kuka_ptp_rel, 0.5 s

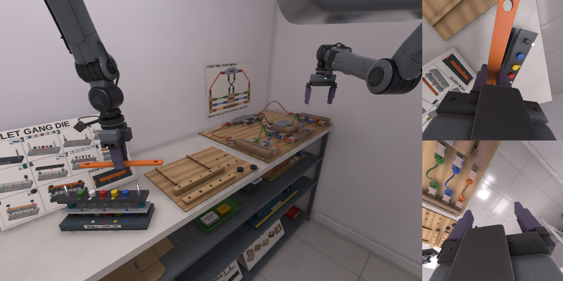R joints 30 -3 -4 74 -4 -104 9, 590 -188 258, 0 0 -100, 0 -100 0, 94. L joints 9 100 -78 107 -21 -6 11, 141 575 168, 0 0 -100, -99 -11 0, 26. Torso joints 787. Base. Camera -407 239 490, 91 8 -40, 8 -100 -2

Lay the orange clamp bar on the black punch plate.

L: PTP_REL {A1 -1.20, A2 1.10, A3 -11.85, A4 -3.69, A5 13.09, A6 3.96, A7 -5.77}
L: GRIP(0.0)
